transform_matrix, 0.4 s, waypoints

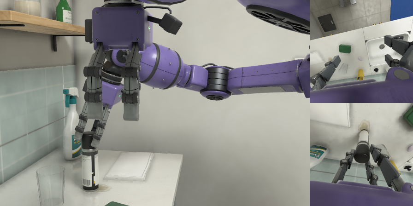R 762 -198 164, 34 -1 -94, 1 100 0, 41. L 576 149 299, 0 0 -100, 0 100 0, 128. Camera 448 661 395, 15 -98 -15, -99 -15 1
right matrix: -0.940 0.014 0.341 0.762 0.013 1.000 -0.005 -0.198 -0.341 0.000 -0.940 0.164; gripper: 0.041
left matrix: -1.000 -0.001 0.001 0.576 -0.001 1.000 0.000 0.149 -0.001 0.000 -1.000 0.299; gripper: 0.128

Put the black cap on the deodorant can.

right matrix: -0.939 0.014 0.343 0.761 0.012 1.000 -0.006 -0.199 -0.343 -0.001 -0.939 0.154; gripper: 0.032
